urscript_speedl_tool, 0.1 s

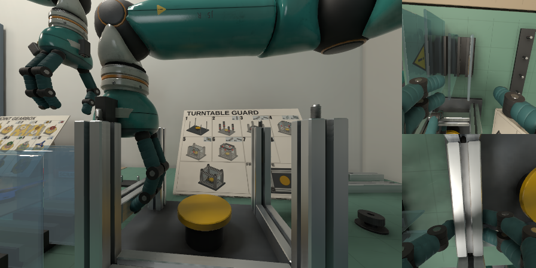R -107 90 195, 0 100 1, 100 0 -10, 24, tips 0 -21 145, 12 20 146, -12 20 146. L -279 -62 286, 0 100 0, 9 0 100, 56, tips 0 37 145, 12 -35 146, -12 -36 147. Base. Head 6 0. Camera 174, 0 0 100, 100 0 0

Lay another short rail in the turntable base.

speedl(in_tool([0.000, 0.000, 0.033, 0.00, 0.00, 0.00]), a=5) # right
rq_move(237) # right
set_thumb([0.000, 0.000, 0.000]) # right
set_index([0.000, 0.000, 0.000]) # right
set_middle([0.000, 0.000, 0.000]) # right
speedl(in_tool([0.000, 0.000, 0.000, 0.00, 0.00, 0.00]), a=5) # left
rq_move(142) # left
set_thumb([0.000, 0.000, 0.000]) # left
set_index([0.000, 0.000, 0.000]) # left
set_middle([0.000, 0.000, 0.000]) # left
set_base([0.000, 0.000, 0.00])
set_head([0.00, 0.00])
